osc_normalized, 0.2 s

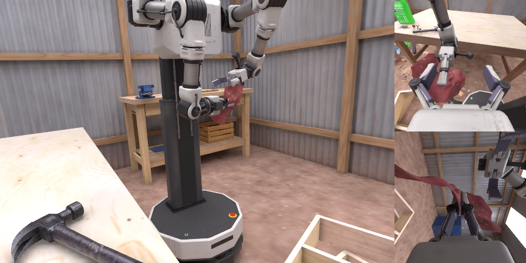R 362 4 931, -17 99 0, 0 0 100, 2. L 312 3 1007, 16 -95 -28, -99 -17 0, 96. Camera 1146 -615 1035, -84 49 -22, 51 86 -6

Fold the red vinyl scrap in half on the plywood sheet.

[0.000, 0.000, 0.000, 0.000, 0.000, 0.000, 0.96, -0.021, -0.043, -0.102, -0.220, -0.024, -0.002, -1.00]
